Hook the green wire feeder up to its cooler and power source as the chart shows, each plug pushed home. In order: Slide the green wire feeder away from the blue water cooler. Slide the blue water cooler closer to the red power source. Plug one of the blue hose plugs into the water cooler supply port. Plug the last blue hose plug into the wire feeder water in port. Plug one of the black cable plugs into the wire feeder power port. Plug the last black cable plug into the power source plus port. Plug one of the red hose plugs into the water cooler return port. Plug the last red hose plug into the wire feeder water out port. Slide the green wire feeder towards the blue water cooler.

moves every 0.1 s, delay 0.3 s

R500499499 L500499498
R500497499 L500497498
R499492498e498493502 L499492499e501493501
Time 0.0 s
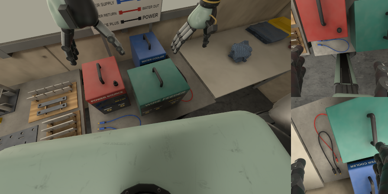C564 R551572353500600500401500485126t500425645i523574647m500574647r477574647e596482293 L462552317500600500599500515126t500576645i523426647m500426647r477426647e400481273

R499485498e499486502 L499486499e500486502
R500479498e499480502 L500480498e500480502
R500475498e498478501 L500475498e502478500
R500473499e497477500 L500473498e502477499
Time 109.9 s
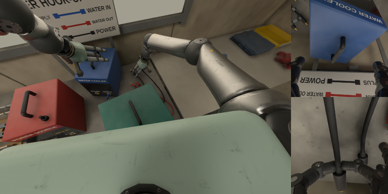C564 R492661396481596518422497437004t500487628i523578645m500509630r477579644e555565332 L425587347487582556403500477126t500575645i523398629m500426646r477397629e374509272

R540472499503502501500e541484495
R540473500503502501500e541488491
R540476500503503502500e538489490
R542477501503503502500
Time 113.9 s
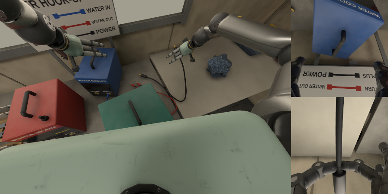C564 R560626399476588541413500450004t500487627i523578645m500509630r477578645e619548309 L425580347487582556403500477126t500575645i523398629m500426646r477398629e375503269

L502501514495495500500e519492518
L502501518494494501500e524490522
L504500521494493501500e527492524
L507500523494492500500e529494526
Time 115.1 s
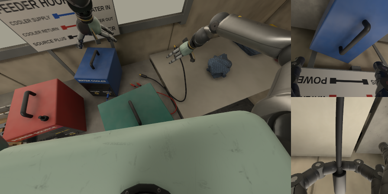C564 R560626399476588541413500450004t500487627i523578645m500509630r477578645e619548309 L435581373475592530413492451126t500575645i523398629m500426646r477398629e406497294

L536498518499494496500e546511516
L537498515500495496500e544513513
L536498512500495496500e543514509
L536497509500496495500
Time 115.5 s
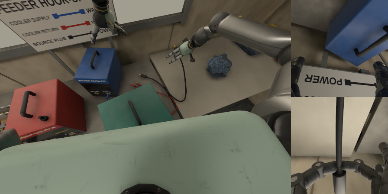C564 R560626399476588541413500450004t500487627i523578645m500509630r477578645e618548309 L450581383476594523419493442126t500575645i523398629m500426646r477398629e426499302

L535497507501497495500
L531497504501498496500
L527498502501499497500
L521498501501499497500
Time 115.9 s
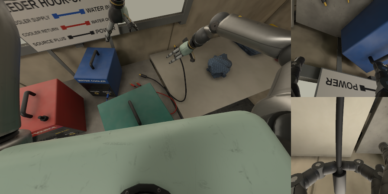C564 R560626399476588541413500450004t500487627i523578645m500509630r477578645e618548309 L466580389481596521422498437126t500575645i523398629m500426646r477398629e444504306

L515498500501499497500
L508499498
L502499498
hold
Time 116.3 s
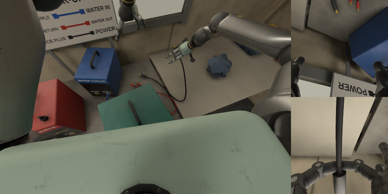C564 R560626399476588541413500450004t500487627i523578645m500509630r477578645e618548309 L477579391485596522424502435126t500575645i523398629m500426646r477398629e454508307

hold
hold
hold
L498500497
L498500496
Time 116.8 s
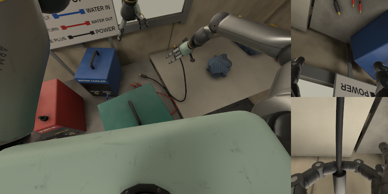C564 R560626399476588541413500450004t500487627i523578645m500509630r477578645e618548309 L479579391485596522424503435126t500575645i523398629m500426646r477398629e456509307

hold
hold
L498511497t500499500m500501500
L499524497t500495500m500505500
L499536498t500492500m500508500
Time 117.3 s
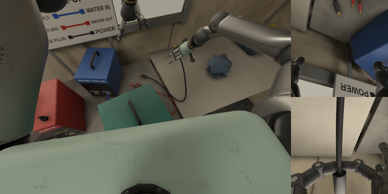C564 R560626399476588541413500450004t500487627i523578645m500509630r477578645e618548309 L479579390485596522424503435126t500575645i523398629m500426646r477398629e456508307

L499543498t500490500m500510500
L499546498t500489500m500510500
L499548498t500491500m500511500
L499548497t500493500m500511500e498526508
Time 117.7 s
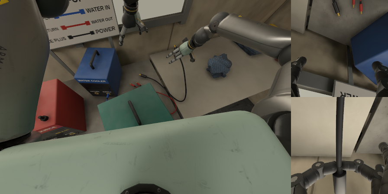C564 R560626399476588541413500450004t500487627i523578645m500509630r477578645e618548309 L479589390485596522424503435122t500571645i523398629m500431647r477398629e453512309

L498548496t500494500m500512500e499526507
L498547497t500494500m500512500e502527506
L499549498t500493499m500512496e504535506
L500547498t500492499m500512491e504539505
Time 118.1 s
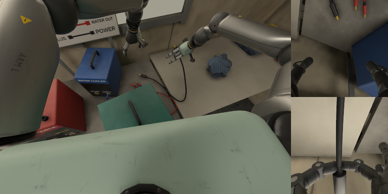C564 R560626399476588541413500450004t500487627i523578645m500509630r477578645e618548309 L479610390485597522424503435099t500560645i523398629m500444647r477398629e450522313

L500547498t500492499m500511487e506542504
L499549498t500492499m500510487e509545502
L497547498t500491496m500510492e511541499
L498543498t500490492m500510496e515535496
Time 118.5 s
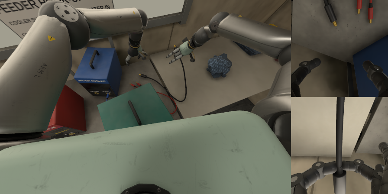C564 R560625399476588541413500450004t500488627i523578645m500509630r477578645e618548309 L479630390485597522424503435077t500553645i523398629m500459643r477398629e450535316

L500534499t500490490m500510499e518531495
L500526498t500490487m500506499e515529494
L499518498t500490490m500505499e512523494
L498508498t500491494m500503500e508513496
